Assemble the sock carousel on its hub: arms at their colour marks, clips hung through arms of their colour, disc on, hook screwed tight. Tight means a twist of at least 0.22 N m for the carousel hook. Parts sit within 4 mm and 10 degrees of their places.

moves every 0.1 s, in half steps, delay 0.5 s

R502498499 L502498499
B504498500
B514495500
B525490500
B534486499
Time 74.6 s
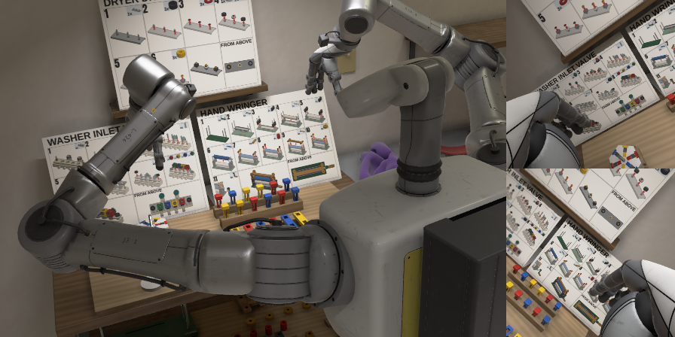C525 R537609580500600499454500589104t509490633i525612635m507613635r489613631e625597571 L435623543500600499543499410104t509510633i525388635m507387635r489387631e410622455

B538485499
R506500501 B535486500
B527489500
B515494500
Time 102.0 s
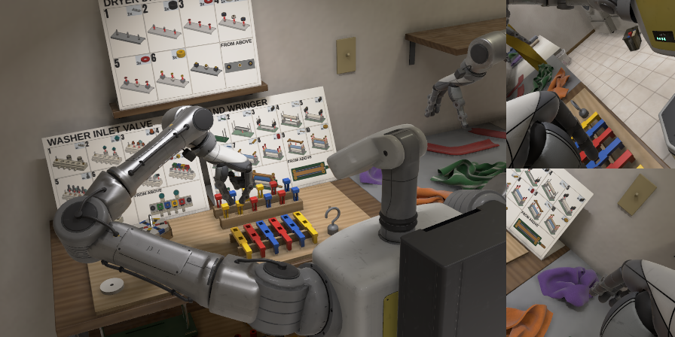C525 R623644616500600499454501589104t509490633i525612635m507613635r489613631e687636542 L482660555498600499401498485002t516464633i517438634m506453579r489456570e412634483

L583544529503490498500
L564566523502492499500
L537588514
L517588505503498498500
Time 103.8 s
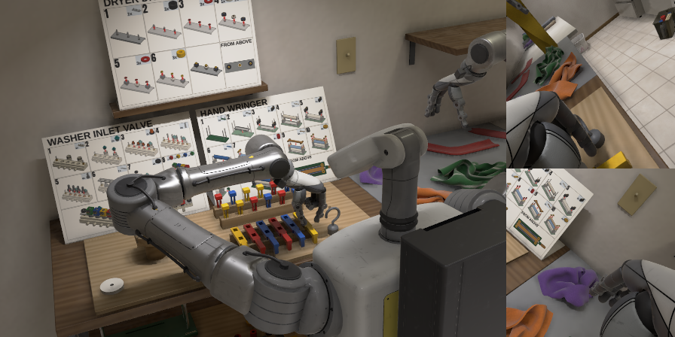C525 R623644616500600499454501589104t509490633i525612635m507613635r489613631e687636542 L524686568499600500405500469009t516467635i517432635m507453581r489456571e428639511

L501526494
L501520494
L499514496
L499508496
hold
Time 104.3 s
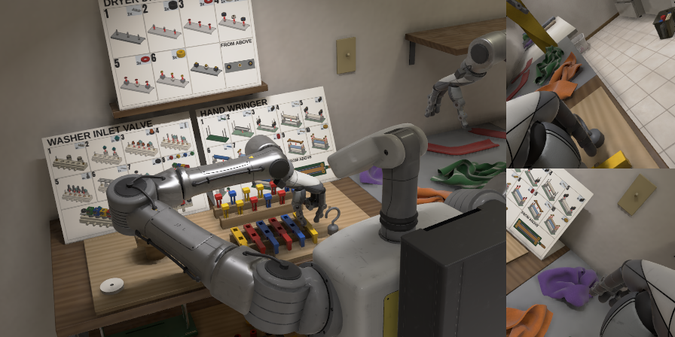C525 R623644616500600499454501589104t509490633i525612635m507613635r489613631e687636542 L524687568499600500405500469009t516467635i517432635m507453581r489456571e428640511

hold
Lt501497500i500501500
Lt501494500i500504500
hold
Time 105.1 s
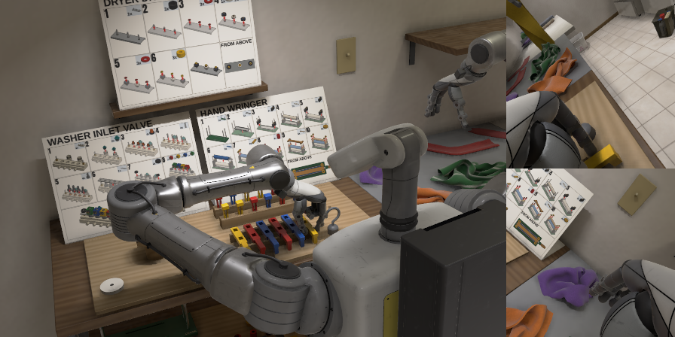C525 R623644616500600499454501589104t509490633i525612635m507613635r489613631e687636542 L524693567499600500405500469007t516465634i517433635m507453581r489456571e427643511

Lt503470487i505528487r500500497
Lt503471487m500500497r500500497
L500494497t503472488m500500497r500500497
L499476496t503472487m500500497r500500497
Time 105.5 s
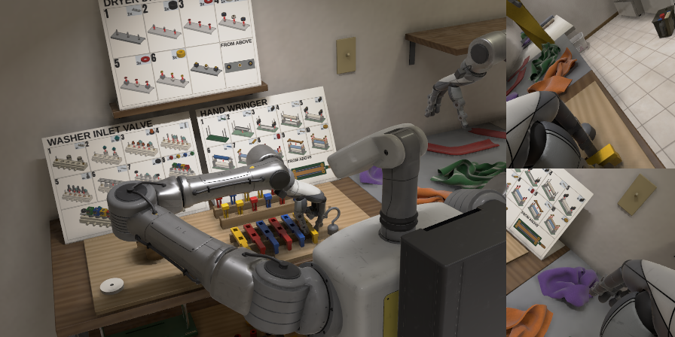C525 R623644616500600499454501589104t509490633i525612635m507613635r489613631e687636542 L524693567499600500405500469002t516462634i517436635m507453580r489456571e427643511

L499452496t503472487m500500497r500499497
L499424496500498500500t503472488m500500497r500499497
L493406498500494500500t503472488m500500497r500499497
L471410495500476500500t503472488m500500497r500499497e490442465
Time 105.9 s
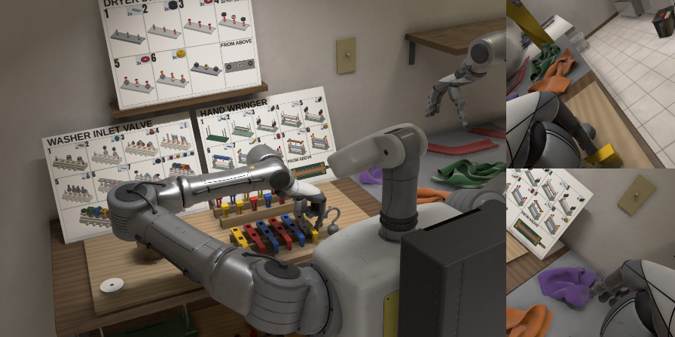C525 R623644616500600499454501589104t509490633i525612635m507613635r489613631e687636542 L524693567499600500405500469000t517460634i518436635m507453576r489456567e427643511

L443424489500458500500t503472488m500500497e473440437
L422444482500446500500t503472488m500499497r500499499e463454420
L414464481502440499500t503472488e463464414
L415478483502438499500t503472488
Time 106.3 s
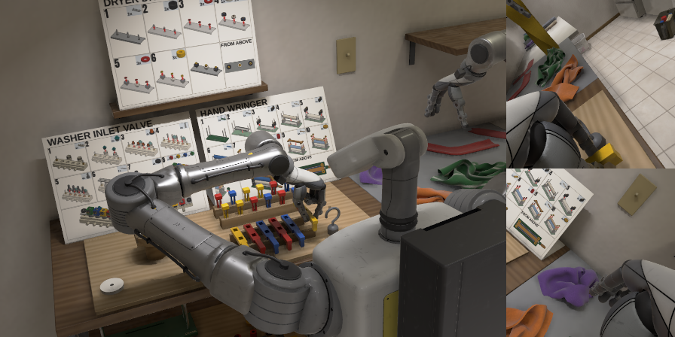C525 R623644616500600499454501589104t509490633i525612635m507613635r489613631e687636542 L524681567499600501405500468000t517460634i518436635m507452572r489455563e428638510

L415484483501440502500t503472488
L415490483501440502500t503472488
L414494481501438502500t503472488
L414498481501438502500t503472488
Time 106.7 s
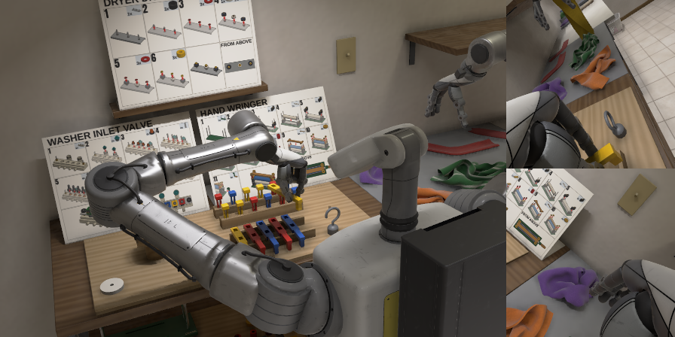C525 R623644616499600499454501589104t509490633i525612635m507613635r489613631e687636542 L511666565499600501420500439000t517460634i518436635m507452568r489454560e422626498

L415500483500438503500t504472488
L415500483500440503500t504472488
L415498483500440503500t504472488
L417502481500438503500t504472488e498492471
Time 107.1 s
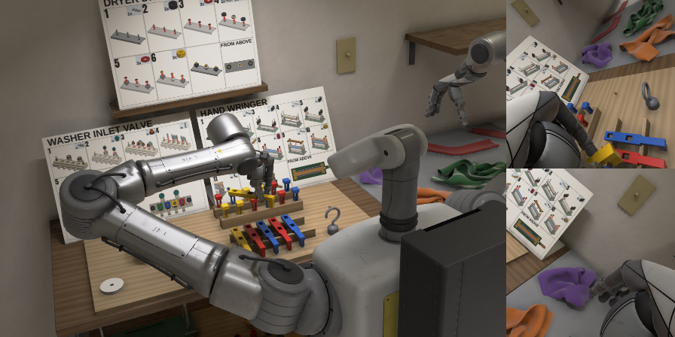C525 R623644616499600499454501589104t509490633i525612635m507613635r489613631e687636542 L493663562500600501456501410000t517460634i518436635m507451567r489454560e416622480

L418504480500438503500t504472488
L418506480501438504500t504472488
L414504478501438504500t504472488
L416506480498440504500t504472488
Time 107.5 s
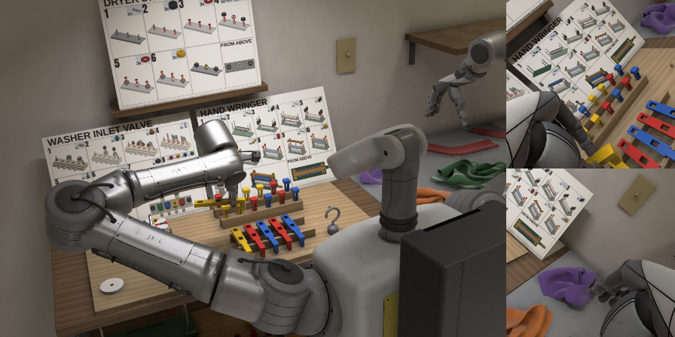C525 R623644616499600499454501589104t509490633i525612635m507613635r489613631e687636542 L474663559499600502500502400000t517460634i518436635m507451567r489454560e413621469

L417510481497438502500t504472488
L416512484498438504500t504472488
L415510486498438504500t504472488e501498512
L414512484498438504500t504472488e503498513
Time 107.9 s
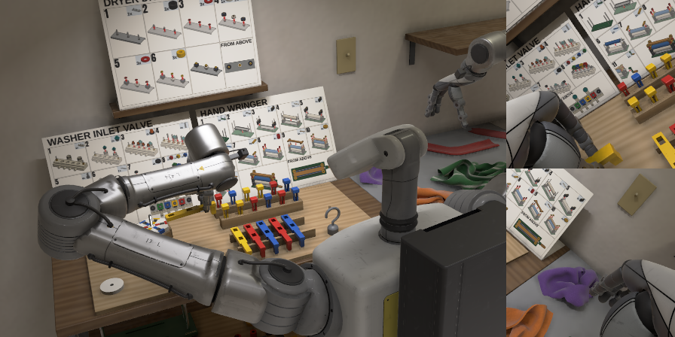C525 R623644616499600499454501589104t509490633i525612635m507613635r489613631e687636542 L456664555498600501545502411000t517460634i518436635m507451567r489454560e412620462

L418514483498440504500t504472488
L436514487497454502500t504472488
L455512492498468501500t504472488
L476508496498482501500t504472488
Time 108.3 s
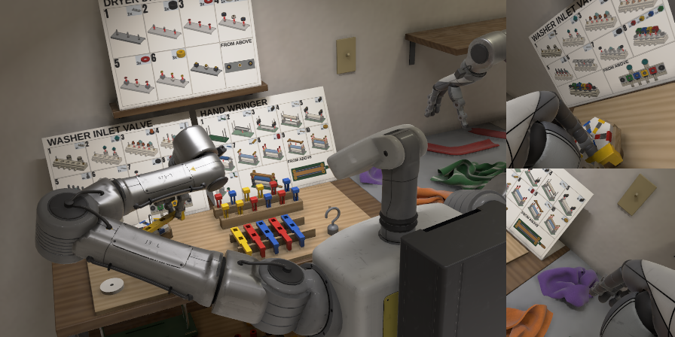C525 R623644616500600499454501589104t509490633i525612635m507613635r489613631e687636542 L438666552497600500580502440000t517460634i518436635m507451567r489454560e411621461

Lt504472488
Lt504472488
Lt504472488
Lt504472488
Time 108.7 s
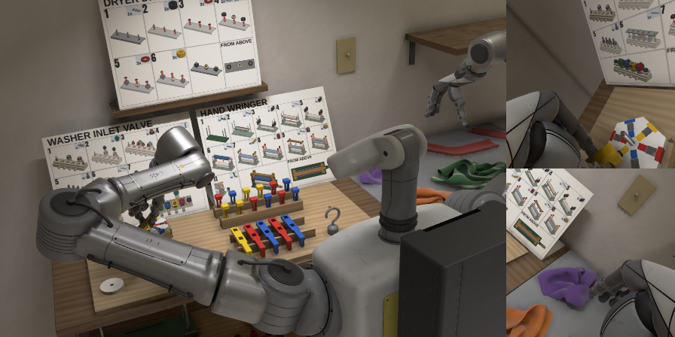C525 R623644616500600499454501589104t509490633i525612635m507613635r489613631e687636542 L423669549497600498597502474000t517460634i518436635m507451567r489454560e411621462

Lt504472488
L500500500498500501500t504472488
L501504504498496501500t504472488
L501508504497496500500t504472488
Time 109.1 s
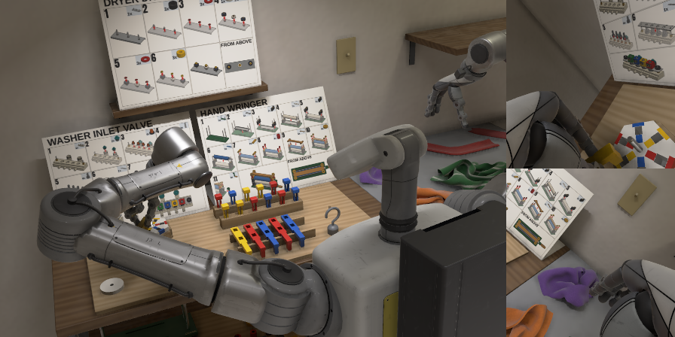C525 R623644616500600499454501589104t509490633i525612635m507613635r489613631e687636542 L421669549497600497598503480000t517460634i518436635m507451567r489454560e411622463

L501510502t504472488
L499510498t504472488
L500510497t504472488
L500510497t504472488
L499510498t504472488
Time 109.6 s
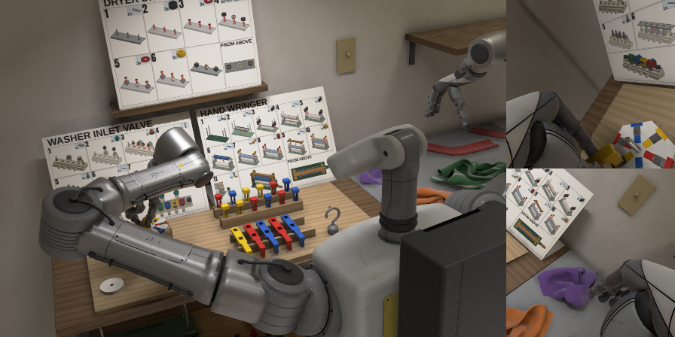C525 R623644616500600499454501589104t509490633i525612635m507613635r489613631e687636542 L421670550496600496598503481000t517460634i518436635m507451567r489454560e412622465

L498510497t504472488
L499510496t504472488
L499510496t504472488
L498510497t504472488
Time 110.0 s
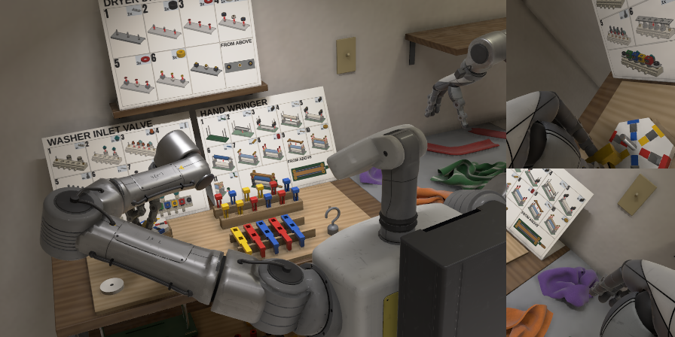C525 R623644616500600499454501589104t509490633i525612635m507613635r489613631e687636542 L421673550496600495598503481000t517460634i518436635m507451567r489454560e411623466

L498510497t504472488
Lt504472488
Lt505472488
Lt505472488
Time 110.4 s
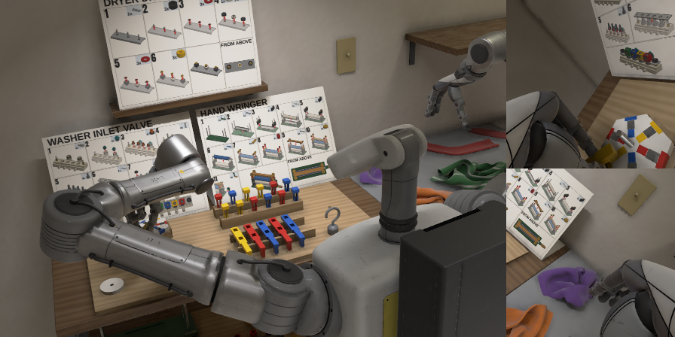C525 R623644616500600499454501589104t509490633i525612635m507613635r489613631e687636542 L421675550496600495598503481000t517460634i518436635m507451567r489454560e411624466

Lt505472488
L500500497t504477491i504523490
Lt501491497i501509497
Lt500501500i501500500
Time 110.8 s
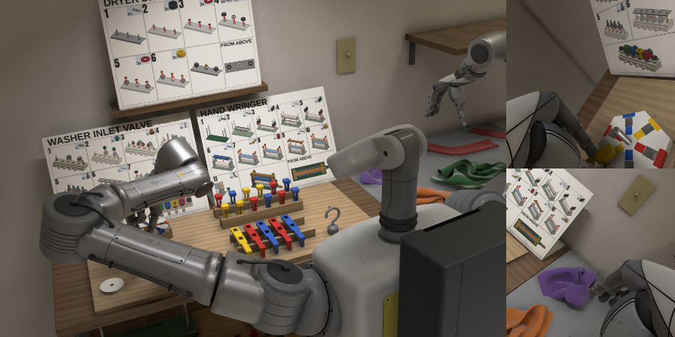C525 R623644616500600499454501589104t509490633i525612635m507613635r489613631e687636542 L421677550496600495598503481000t517460634i518437635m507451567r489454560e411625466

Li501499500
hold
Lt500500499i499500500
Lt500502500i500498500
Lt500502500i500498500
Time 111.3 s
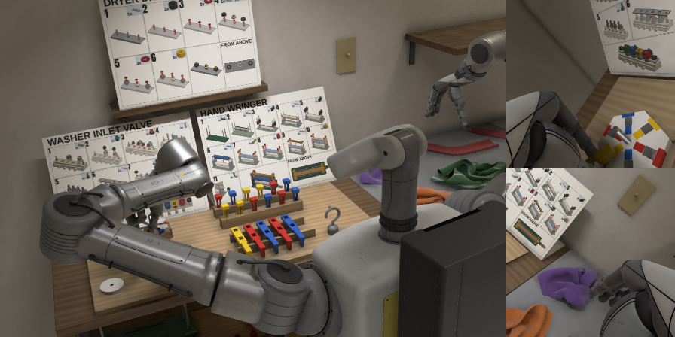C525 R623644616500600499454501589104t509490633i525612635m507613635r489613631e687636542 L421677550496600495598503481001t517461634i517436635m507451567r489454560e411625466

L499496498
L499478498t499503500i499499500m500501505r500502504
L500454500i499500500m500501506r500501506
L514430502500510500500m500501508r500501506e512468499
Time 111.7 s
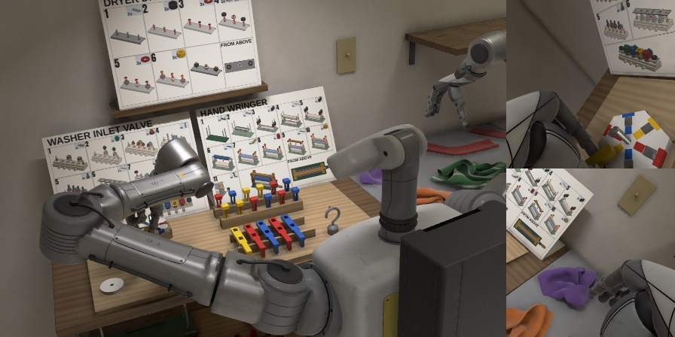C525 R623644616500600499454501589104t509490633i525612635m507613635r489613631e687636542 L421677550496600495598503481004t516463634i518434635m507451567r489454560e411625466

L532414505500522500500m500500503r500501506
L552424505502540499500m500500502r500501505
L566444506502554499500m500500502
L571466506502560499500
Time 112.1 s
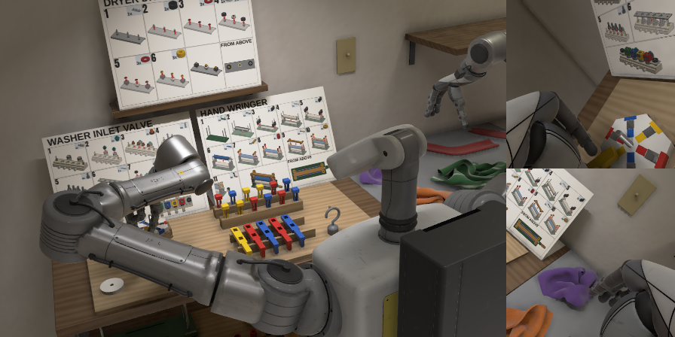C525 R623644616500600499454501589104t509490633i525612635m507613635r489613631e687636542 L421674550496600495598503481008t516466634i517432635m507452570r489455563e411624466

L573478506500562497500m499500502
L576490509500562497500m499500502
L577498511500562497500m500500502e499500493
L578504512500564497500m500500502e499500496
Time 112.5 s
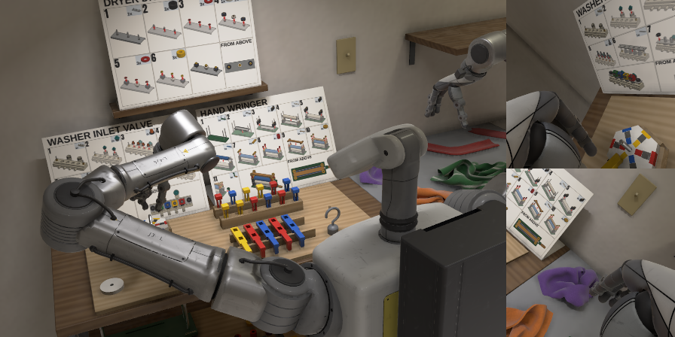C525 R623644616500600499454501589104t509490633i525612635m507613635r489613631e687636542 L429658552496600496592503460008t516467634i517432635m507453575r489456570e413618465

L580506511500564497500m500500502
L579510509499562496500
L577516508501562494500
L575522507501564494500
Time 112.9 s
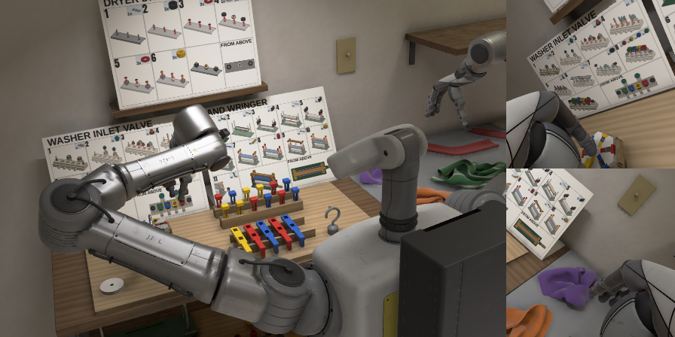C525 R623644616500600499454501589104t509490633i525612635m507613635r489613631e687636542 L445654554495600498565502424008t516467634i517432635m506453578r489456571e413617462

L573526509499562496500
L573526512500562497500
L575526512499562496500
L576528509499562496500e505516545
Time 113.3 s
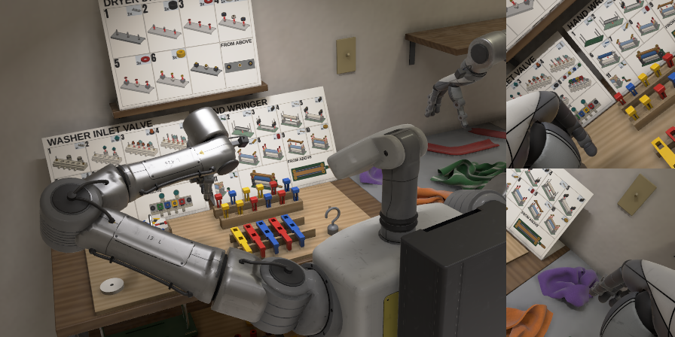C525 R623644616500600499454501589104t509490633i525612635m507613635r489613631e687636542 L462656557495600500524501403008t516467634i517432635m507453580r489456571e413617463

L576530506499562496500
L578534505499562498500
L579534504499564498500
L580536508498564497500
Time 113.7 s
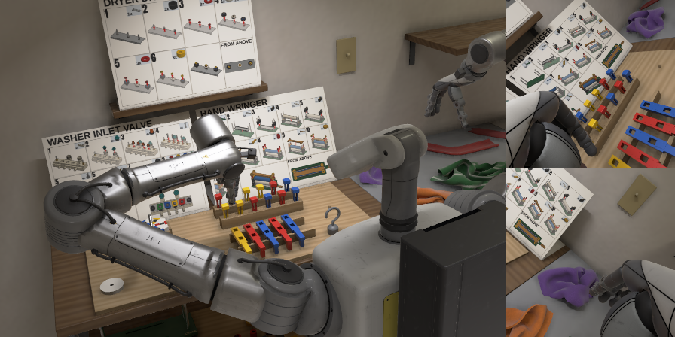C525 R623644616500600499454501589104t509490633i525612635m507613635r489613631e687636542 L478661559496600501478500402008t516467634i517432635m507453580r489456571e413621468

L578538512498562497500
L575550512499560498500
L567562508499556498500
L544560504499536498500e522544554
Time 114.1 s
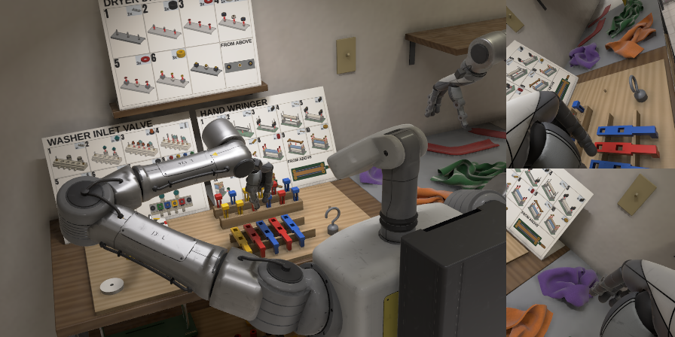C525 R623644616500600499454501589104t509490633i525612635m507613635r489613631e687636542 L495668561497600501437499423008t516467634i517432635m507453580r489456571e414625480

L517548499e507528522
L502528499
hold
L500500497502500499500
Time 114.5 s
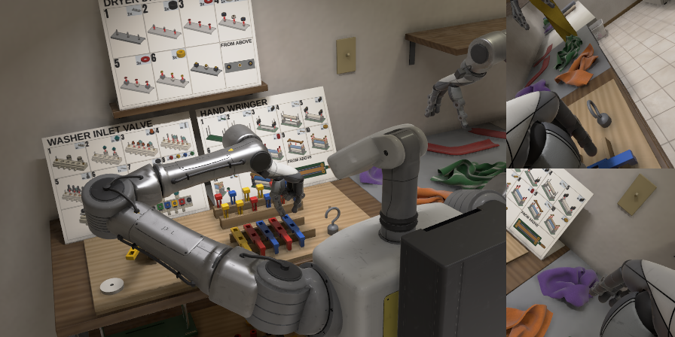C525 R623644616500600499454501589104t509490633i525612635m507613635r489613631e687636542 L512678564498600500409498459008t516467634i517432635m507453580r489456571e420632497

L500498497
hold
L496510498
L496524498500502500500
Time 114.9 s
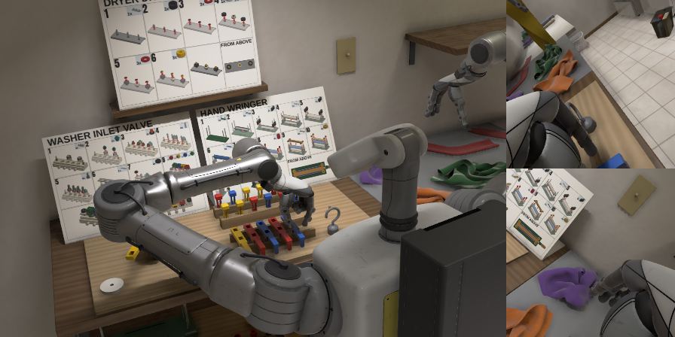C525 R623644616500600499454501589104t509490633i525612635m507613635r489613631e687636542 L516687565499600500405499469008t516467634i517432635m507453580r489456571e423639504

L496526498
L497520500
L499512498
L499508498
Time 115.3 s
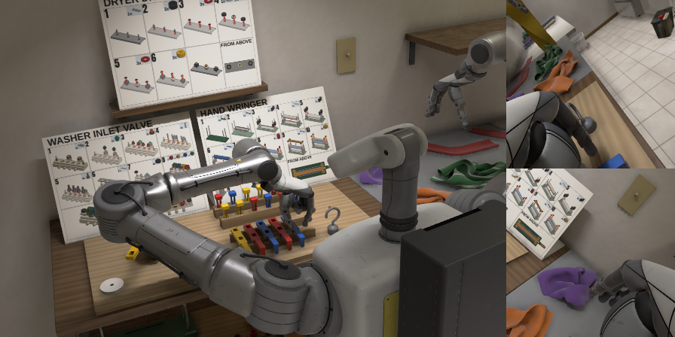C525 R623644616499600499454501589104t509490633i525612635m507613635r489613631e687636542 L516687565499600500405499469008t516467634i517432635m507453580r489456571e423639504

hold
hold
hold
Lt500497500i500504500
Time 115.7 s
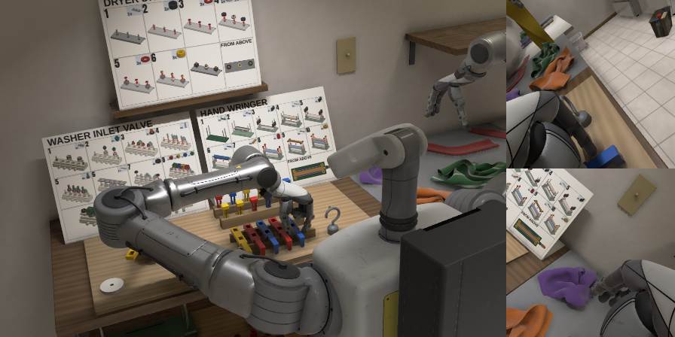C525 R623644616500600499454501589104t509490633i525612635m507613635r489613631e687636542 L516692565499600500405499470008t516467634i517432635m507453580r489456571e422643505

hold
Lt500497500i500505500
Lt500497500i500505500
Lt500501500i500501500
Lt501490497i502510496m500500499r500500499
Lt502479492i504520491m500500496r500500497
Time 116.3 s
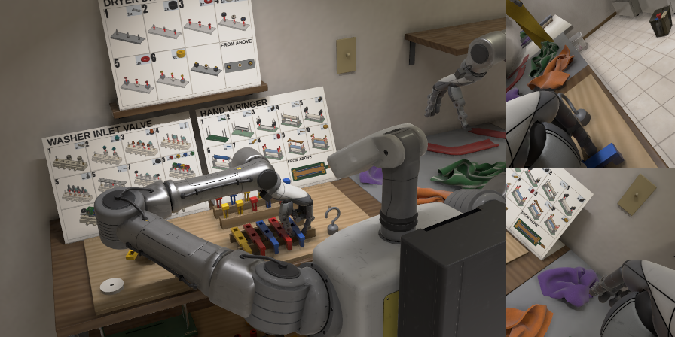C525 R623644616500600499454501589104t509490633i525612635m507613635r489613631e687636542 L516693565499600500405499470007t516466634i517433635m507453580r489456571e422643505

Lt503470487i505528486
Lt503471487m500500497r500500497
Lt503471488m500500497r500500497
Lt503472488m500500497r500500497
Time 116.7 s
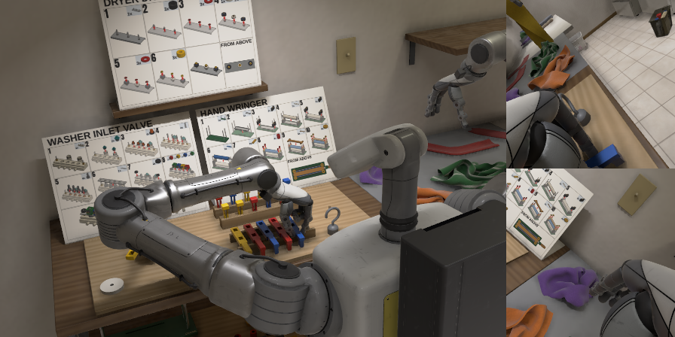C525 R623644616500600499454501589104t509490633i525612635m507613635r489613631e687636542 L516693565499600500405499470004t516465634i517437636m507453580r489456571e422643505

Lt503472488m500500497r500500497
L500496497t503472488m500500497r500499497
L499476496t504472488i504527487m500500497r500499497
L499448496500498500500t504472488m500500497r500499497
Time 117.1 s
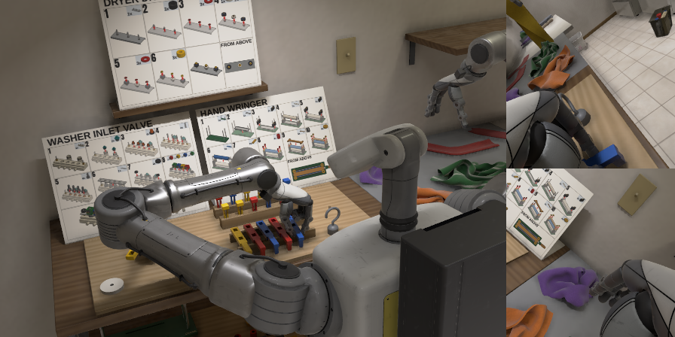C525 R623644616500600499454501589104t509490633i525612635m507613635r489613631e687636542 L516693565499600500405499470000t517462633i519439635m507453576r489456568e422643505

L492422496500486500500t503472488m500500497r500499498e499450483
L482408496502472499500t503472488m500499498e495438468
L464420493502456499500t503472488m500499498r500499499e486442450
L449446490500442500500t503472488
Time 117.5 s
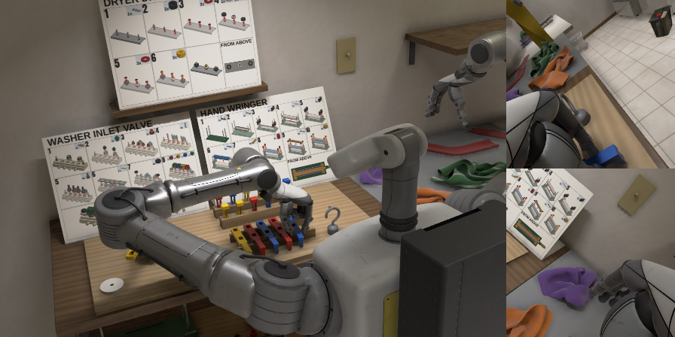C525 R623644616500600499454501589104t509490633i525612635m507613635r489613631e687636542 L516693565499600500405499470000t517462633i519439635m507453572r489456564e422643505

L443466489500436500500t503472488
L446476489502434499500t503472488
L447482488503434500500t503472488
L449486487501436502500t503472488
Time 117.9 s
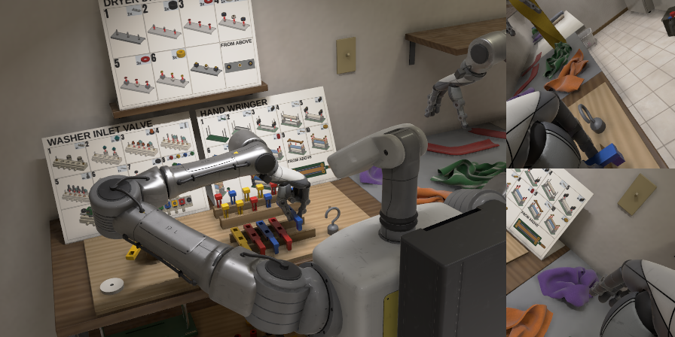C525 R623644616500600499454501589104t509490633i525612635m507613635r489613631e687636542 L514678565499600501408500460001t517462633i517439635m507452569r489454561e422634500

L449490490501436502500t503472488
L447494491501434502500t503472488
L447494491501434502500t503472488e504480486
L447492491501434502500t503472488
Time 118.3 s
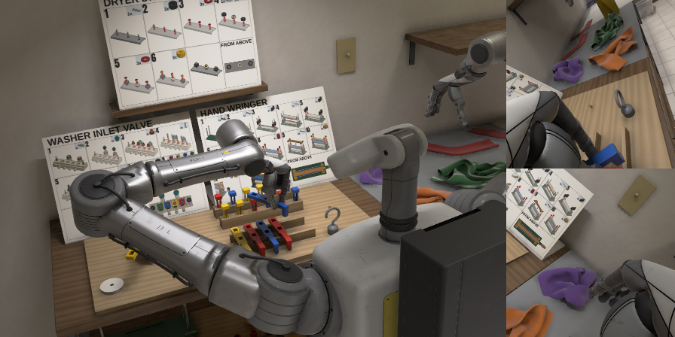C525 R623644616500600499454501589104t509490633i525612635m507613635r489613631e687636542 L502669563500600501436500424001t517462633i517439635m507452568r489454560e417625487

L447492491500434503500t503472488
L449494490500436503500t503472488
L453496491500436503500t503472488
L454498493500434503500t503472488
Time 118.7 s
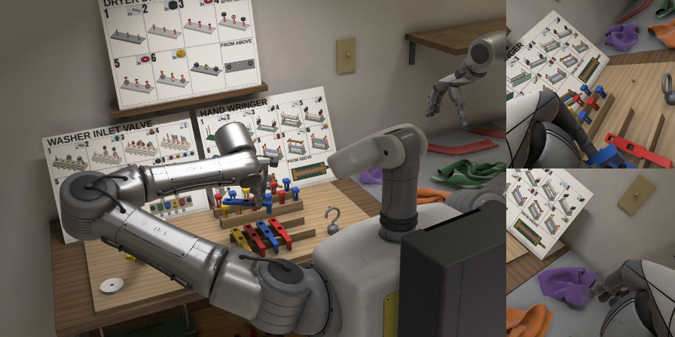C525 R623644616499600499454501589104t509490633i525612635m507613635r489613631e687636542 L491667561499600501479501402001t517462633i517439635m507452568r489454560e415622480

L453498491500434503500t503472488e521476524
L450498491497434502500t503472488
L450498491497434502500t503472488
L450500491498434504500t503472488
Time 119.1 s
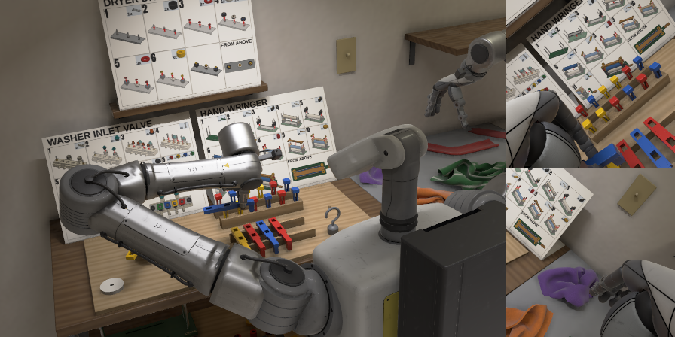C525 R623644616500600499454501589104t509490633i525612635m507613635r489613631e687636542 L480666560499600501527502404001t517462633i517439635m507452568r489454560e417618478

L450502491498436504500t503472488e529464518
L447504494497436502500t503472488e540442509
L445502492497434502500t503472488e547434509
L446502489497434502500t503472488e551436510
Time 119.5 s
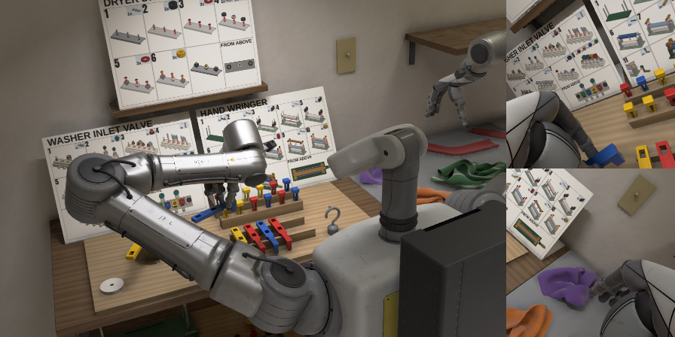C525 R623644616500600499454501589104t509490633i525612635m507613635r489613631e687636542 L469665559498600501569502428001t517462633i517439635m507452568r489454560e420613481

L447502488498434501500t503472488e552442515
L450504488498434501500t503472488e549454520
L449504490497434502500t503472488e547466527
L445504492497434502500t503472488e546474533
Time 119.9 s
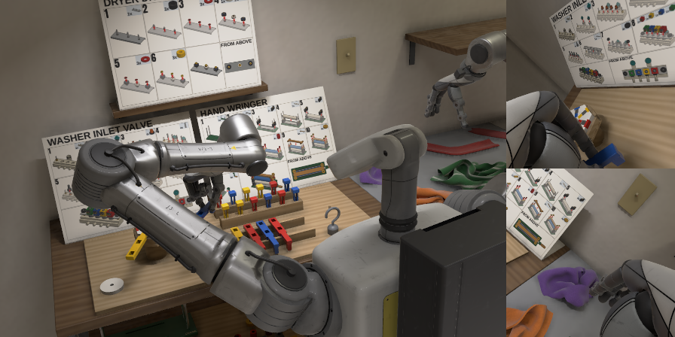C525 R623644616500600499454501589104t509490633i525612635m507613635r489613631e687636542 L458666558498600499595502468001t517462633i517439635m507452568r489454560e425606484

L447506494498434501500t503472488e534488534
L449508494498436501500t503472488e518506536
L459508494497450500500t503472488e508514532
L471508495497464500500t503472488e510508525
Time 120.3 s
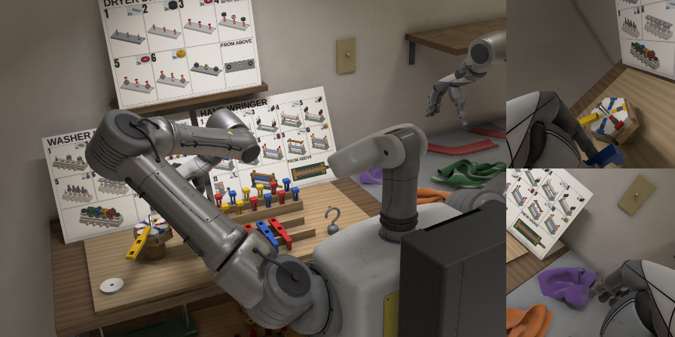C525 R623644616500600499454501589104t509490633i525612635m507613635r489613631e687636542 L447667556499600497599502517001t517462633i517439635m507452568r489454560e435594485

L483506495498480501500t503472488e512502519
Lt503472488
Lt503472488
L500498497t503472488
